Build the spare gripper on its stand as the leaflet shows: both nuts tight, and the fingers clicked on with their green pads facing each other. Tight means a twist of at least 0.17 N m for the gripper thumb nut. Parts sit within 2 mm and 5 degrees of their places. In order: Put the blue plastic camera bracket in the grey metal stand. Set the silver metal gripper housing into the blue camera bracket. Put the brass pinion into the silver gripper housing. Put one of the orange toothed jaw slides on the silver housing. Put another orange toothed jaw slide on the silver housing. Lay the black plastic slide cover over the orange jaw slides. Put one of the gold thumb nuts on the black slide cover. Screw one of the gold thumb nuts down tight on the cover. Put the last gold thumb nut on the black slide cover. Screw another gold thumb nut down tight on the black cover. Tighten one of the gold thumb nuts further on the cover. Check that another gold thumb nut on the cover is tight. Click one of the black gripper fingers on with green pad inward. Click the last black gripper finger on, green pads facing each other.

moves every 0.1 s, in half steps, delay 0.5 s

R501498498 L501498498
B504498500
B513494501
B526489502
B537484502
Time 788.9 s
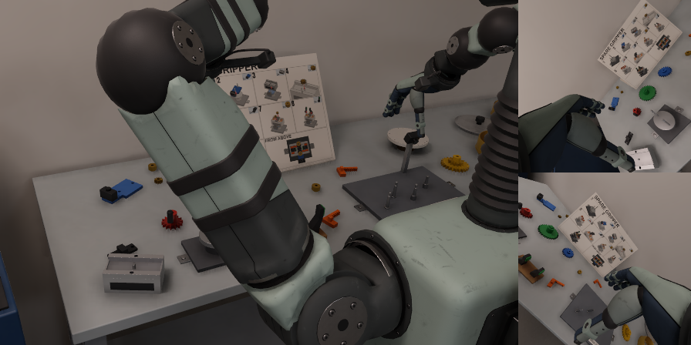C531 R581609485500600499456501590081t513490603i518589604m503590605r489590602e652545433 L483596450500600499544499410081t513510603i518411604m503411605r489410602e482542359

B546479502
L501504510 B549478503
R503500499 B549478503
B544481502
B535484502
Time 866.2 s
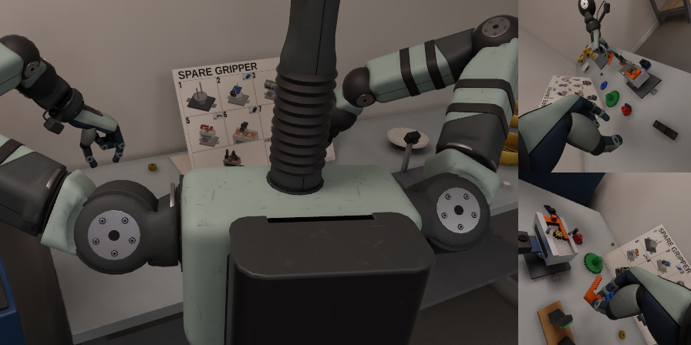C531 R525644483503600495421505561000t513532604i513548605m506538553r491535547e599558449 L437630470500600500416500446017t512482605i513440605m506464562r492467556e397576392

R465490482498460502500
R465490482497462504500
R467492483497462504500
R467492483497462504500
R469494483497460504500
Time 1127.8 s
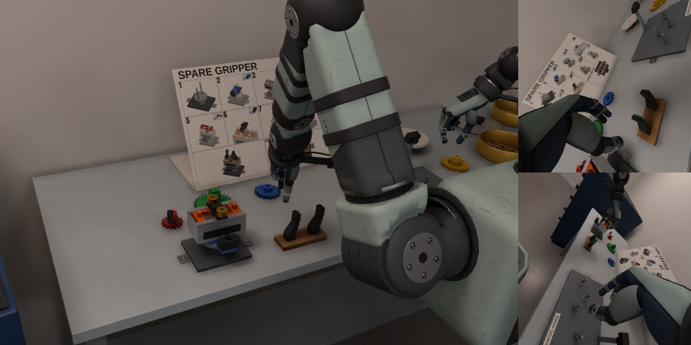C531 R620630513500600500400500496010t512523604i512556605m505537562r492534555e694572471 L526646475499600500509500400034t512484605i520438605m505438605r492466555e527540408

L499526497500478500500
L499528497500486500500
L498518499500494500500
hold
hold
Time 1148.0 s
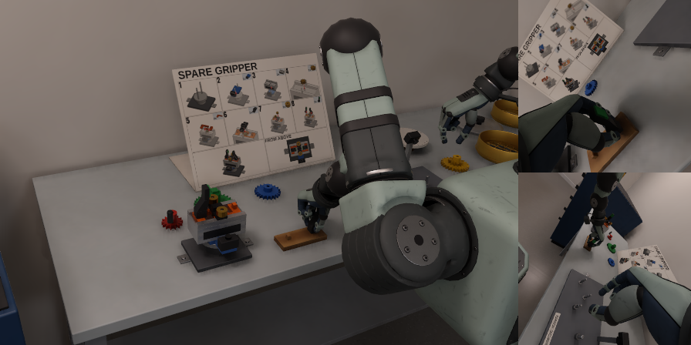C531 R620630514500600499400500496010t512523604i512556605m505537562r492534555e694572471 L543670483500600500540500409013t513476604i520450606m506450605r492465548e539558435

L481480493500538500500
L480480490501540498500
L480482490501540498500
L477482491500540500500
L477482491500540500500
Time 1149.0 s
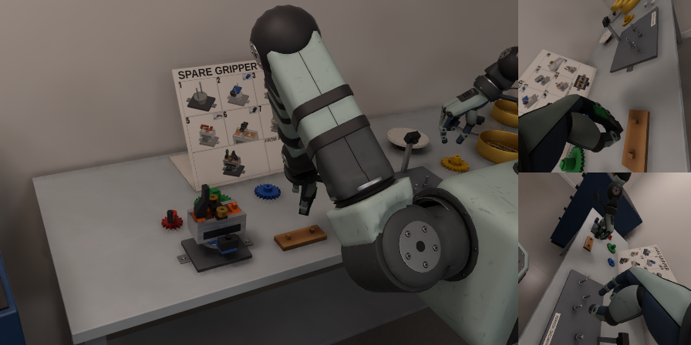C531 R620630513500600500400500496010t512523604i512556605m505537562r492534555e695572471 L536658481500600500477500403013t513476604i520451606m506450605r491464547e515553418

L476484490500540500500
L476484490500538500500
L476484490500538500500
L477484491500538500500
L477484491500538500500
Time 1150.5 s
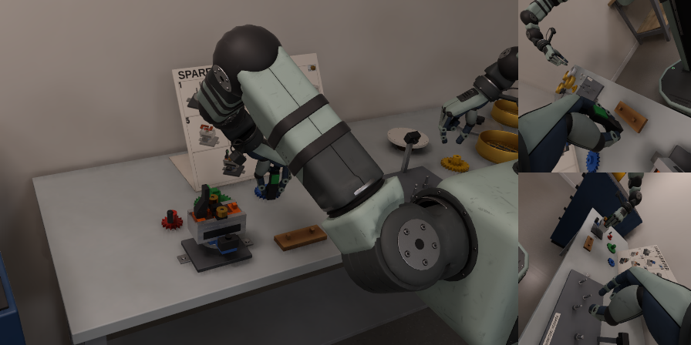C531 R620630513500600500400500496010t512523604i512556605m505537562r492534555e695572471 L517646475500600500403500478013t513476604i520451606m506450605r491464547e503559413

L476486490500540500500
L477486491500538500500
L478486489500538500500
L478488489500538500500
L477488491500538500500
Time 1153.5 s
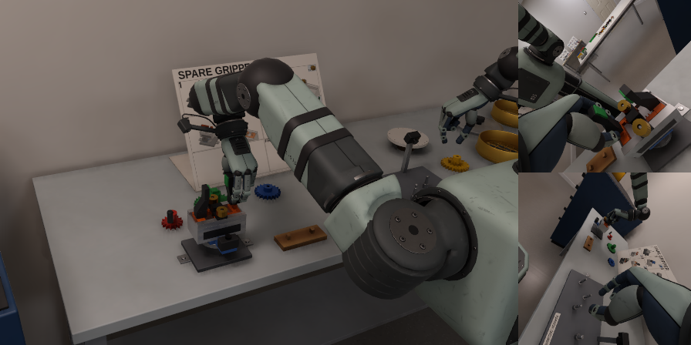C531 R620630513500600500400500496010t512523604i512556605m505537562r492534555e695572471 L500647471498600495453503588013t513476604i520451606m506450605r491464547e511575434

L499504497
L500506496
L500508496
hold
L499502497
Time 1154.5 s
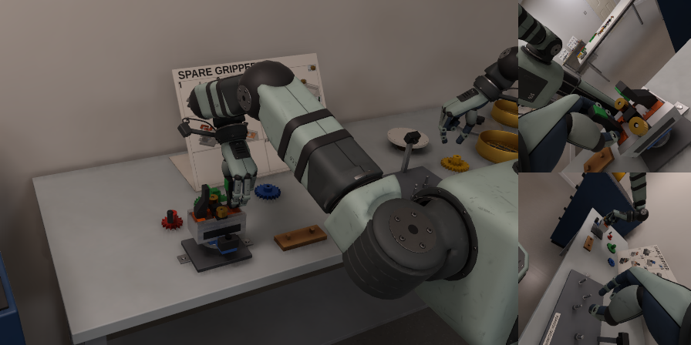C531 R620630513500600500400500496010t512523604i512556605m505537562r492534555e695572471 L500650471498600495453503588013t513476605i520451606m506450605r491464547e511576434

L499510497
L499510497t503485496m498507497
L502508497
L500508496
L499506497
Lm500505497
hold
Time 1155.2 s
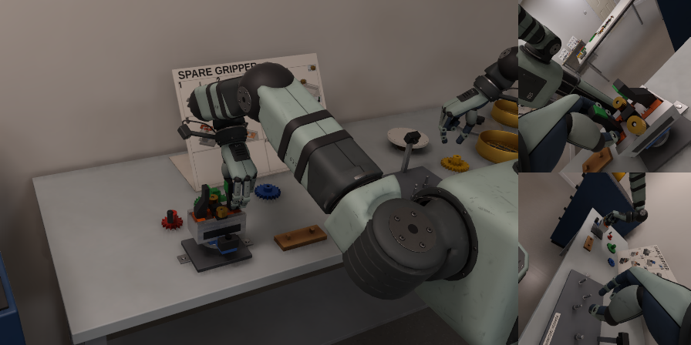C531 R620630513500600500400500496010t512523604i512556605m505537562r492534555e695572471 L500651471498600495453503588013t513476605i520451606m506450605r491464547e511578435

hold
L499500497
L499496497
L499494497
L500492496t502484495m500505498
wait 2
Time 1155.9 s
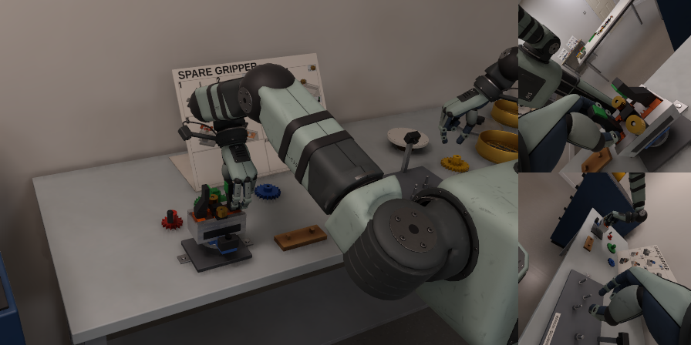C531 R620630513500600500400500496010t512523604i512556605m505537562r492534555e695572471 L500651471498600495453503588013t513476605i520451606m504450604r491464547e511578435

hold
L502498497
L502502497
L500504496
L499504497
L499504497
Lt501485496
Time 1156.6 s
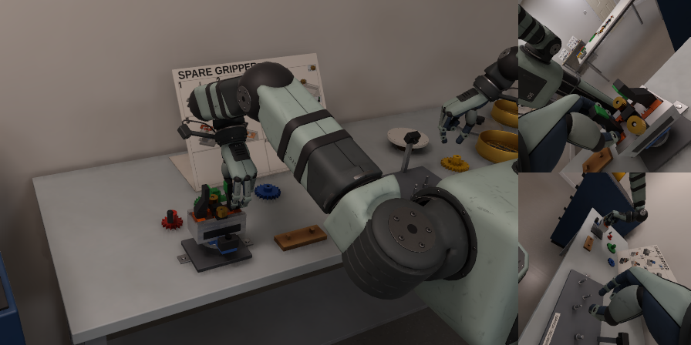C531 R620630513500600500400500496010t512523604i512556605m505537562r492534555e695572471 L500651471498600495453503588013t513476605i520451606m504450605r491464547e511577435

hold
hold
Lt501492498i499505498m500503499
Lt501500500i500500501m500501500
Li500499500m500499500
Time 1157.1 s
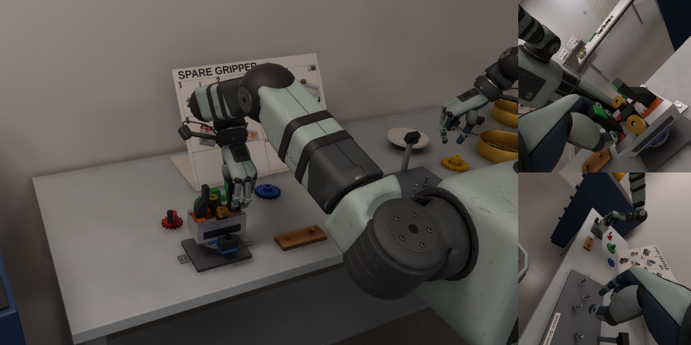C531 R620630513500600500400500496010t512523604i512556605m505537562r492534555e695572471 L500651471498600495453503588013t513476605i520451606m504450605r491464547e511578435

Lt500501500
Li500499499m500499500
Lt500501500m500499500
Lt500505500i500495500m500495500
Lt500508500i499489500m500491500r500501504
Lt500506500i500490500m501492500r501502505
Lt500502499r501502506
Lt500499500i500498500r500501505
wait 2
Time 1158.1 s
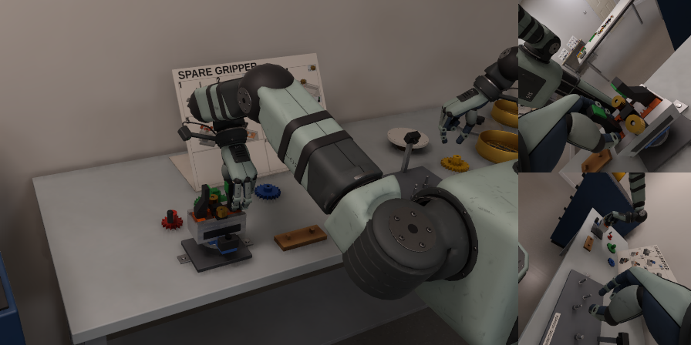C531 R620630513500600500400500496010t512523604i512556605m505537562r492534555e695572471 L500652471498600495453503588022t513480605i520446606m504445605r491464547e511578435

hold
L500474496
L500448496
L500422496
L499410490501502498500
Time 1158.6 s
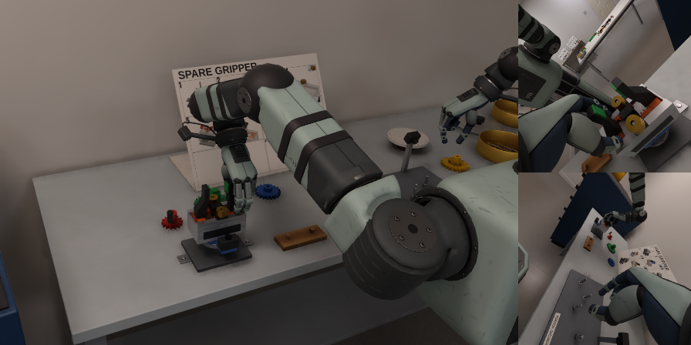C531 R620630513500600500400500496010t512523604i512556605m505537562r492534555e695572471 L500652471498600495453503588032t513483605i520438606m505439605r491467555e511578435

L494418468
L487434443
L479452419
L471468408
L459474410
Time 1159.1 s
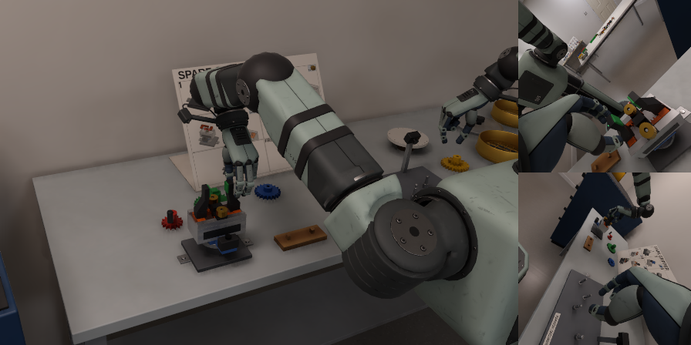C531 R620630513500600500400500496010t512523604i512556605m505537562r492534555e695572471 L500637470498600496453503588032t513483605i520438606m505439605r491466555e510570430

L442474425e497474466
L423474453e482494475
L413474482e471516487
L414484499e461536500
L426494507e468542511
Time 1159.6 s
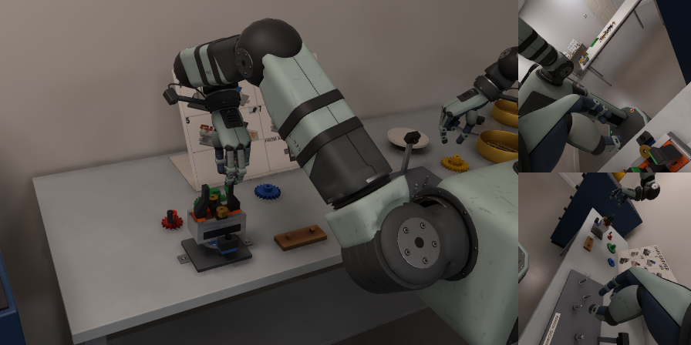C531 R620630513500600500400500496010t512523604i512556605m505537562r492534555e695572471 L495625453499600496453503588032t513483605i520438606m505439605r491466555e510557420

L453514504e481536516
L483528501
L498520499
L501506498
hold
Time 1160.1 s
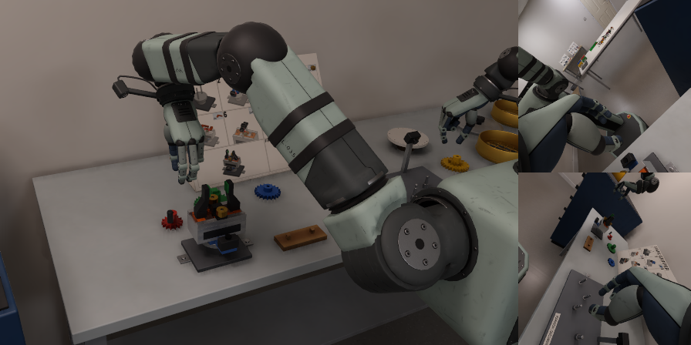C531 R619630513500600500400500496010t512523604i512556605m505537562r492534555e695572471 L472619446499600496453504588032t513483605i520438606m505439605r491466555e503560414

hold
hold
hold
hold
hold
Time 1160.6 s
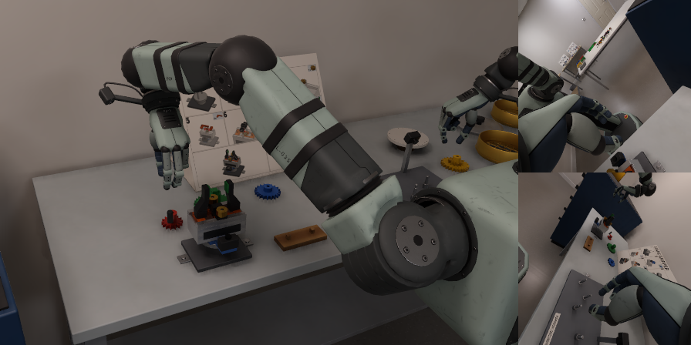C531 R620630513500600500400500496010t512523604i512556605m505537562r492534555e695572471 L470623447499600495453503588032t513483605i520438606m505439605r491466555e502562416

hold
hold
hold
hold
hold
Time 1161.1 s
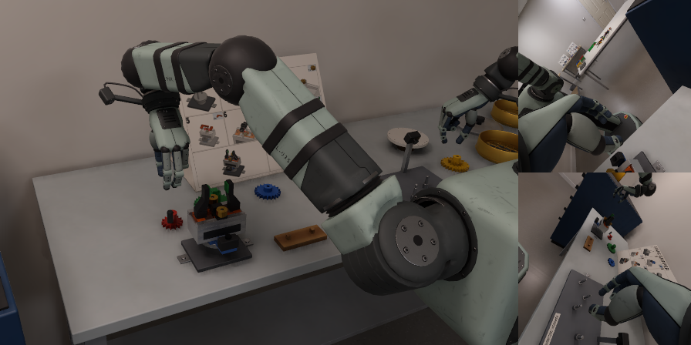C531 R619630513500600500400500496010t512523604i512556605m505537562r492534555e695572471 L470623447499600495453503588032t513483605i520438606m505439605r491466555e502562416

hold
hold
hold
hold
hold
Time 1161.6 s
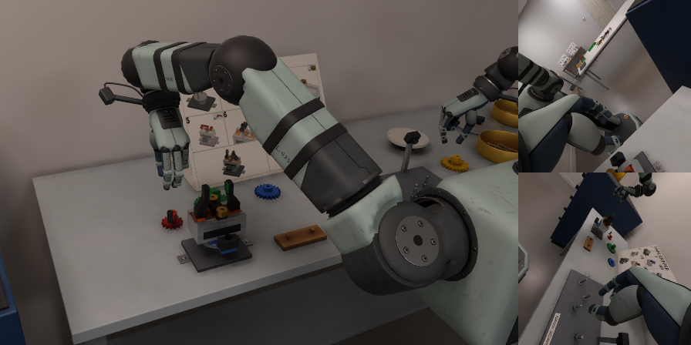C531 R620630513500600500400500496010t512523604i512556605m505537562r492534555e695572471 L470623447499600495453503588032t513483605i520438606m505439605r491466555e502562416

done
